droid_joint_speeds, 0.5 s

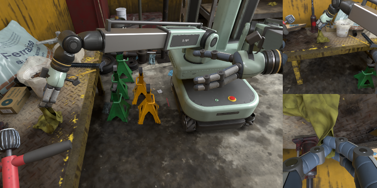R joints 59 105 268 0 -65 -83, 468 -879 601, 32 -55 -77, 90 43 8, 0, tips 0 -5 146, 12 -1 146, -12 5 148. L joints -29 106 243 76 -81 19, 540 -370 759, -27 -95 -18, -96 28 0, 126, tips 0 75 145, 12 -74 147, -12 -74 147. Torso joints 106. Camera 916 -546 1024, -73 3 -68, 8 100 -4

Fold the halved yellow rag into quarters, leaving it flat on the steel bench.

[-0.12, -0.14, -0.001, 0.00, 0.09, -0.14, 1.00, 0.000, 0.000, 0.000, 0.000, 0.000, 0.000, 0.000, 0.000, 0.000, 0.00, 0.00, 0.000, 0.00, 0.00, 0.00, 0.00, 0.000, 0.000, 0.000, 0.000, 0.000, 0.000, 0.000, 0.000, 0.000, 0.000]
